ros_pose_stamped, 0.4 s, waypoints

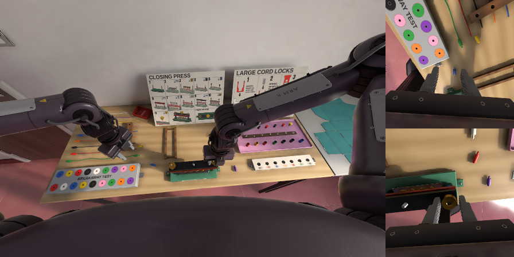R 325 -102 126, 0 0 -100, 2 -100 0, 36. L 366 274 156, 0 0 -100, 90 -43 0, 42. Base. Head -2 56. Camera 126 -1 691, 55 -2 -83, -3 -100 0
right_pose: {position: {x: 0.3253, y: -0.1025, z: 0.1257}, orientation: {x: 1.000, y: 0.011, z: -0.002, w: 0.000}}
right_gripper: {position: 0.0355}
left_pose: {position: {x: 0.3657, y: 0.2736, z: 0.1565}, orientation: {x: 0.845, y: 0.535, z: -0.002, w: 0.001}}
left_gripper: {position: 0.0423}
base: {forward: 0.0000, left: 0.0000, turn_left: 0.000}
head: {pan: -0.028, tilt: 0.981}

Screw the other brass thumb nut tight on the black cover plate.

right_pose: {position: {x: 0.3254, y: -0.1018, z: 0.1263}, orientation: {x: 0.888, y: 0.460, z: -0.002, w: 0.002}}
left_pose: {position: {x: 0.3658, y: 0.2737, z: 0.1567}, orientation: {x: 0.845, y: 0.535, z: -0.002, w: 0.001}}
base: {forward: 0.0001, left: -0.0001, turn_left: 0.000}
head: {pan: -0.030, tilt: 0.981}
